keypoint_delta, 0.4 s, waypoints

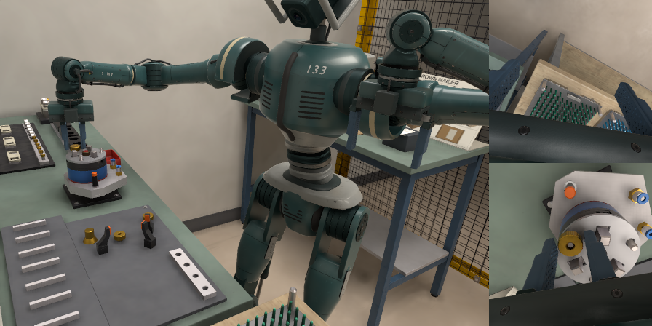R -452 402 1048, 0 100 0, 94 0 34, 32. L 264 234 668, 0 100 0, 77 0 -64, 110. Base. Camera 536, 2 38 93, 100 -6 0

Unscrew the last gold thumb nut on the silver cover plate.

R500501500499500530501500469 L500500500 B500500500
